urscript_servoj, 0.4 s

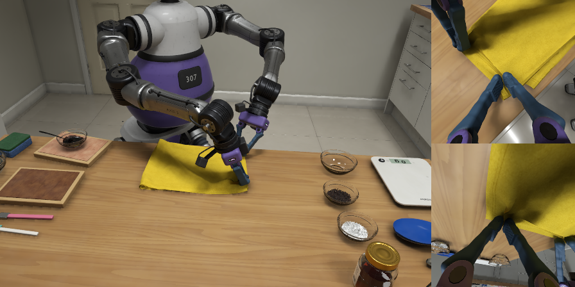R joints 79 24 -73 42 88 -73 -39, 714 -238 772, 23 31 -92, -80 59 0, 2. L joints 86 -2 -101 52 -65 42 -34, 612 -148 774, 16 -64 -75, -97 -23 0, 1. Torso joints 83. Camera 1231 -802 1356, -64 56 -53, 65 76 2
servoj([1.3793, 0.4173, -1.2781, 0.7343, 1.5418, -1.2704, -0.6803]) # right
rq_move(251) # right
servoj([1.4961, -0.0388, -1.7621, 0.8990, -1.1261, 0.7344, -0.5993]) # left
rq_move(251) # left
set_torso([0.083])

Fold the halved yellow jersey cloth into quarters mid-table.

servoj([1.3328, 0.5086, -1.1922, 0.8107, 1.5738, -1.1381, -0.6347]) # right
rq_move(255) # right
servoj([1.4927, -0.0756, -1.7392, 0.8110, -1.1244, 0.6836, -0.5693]) # left
rq_move(255) # left
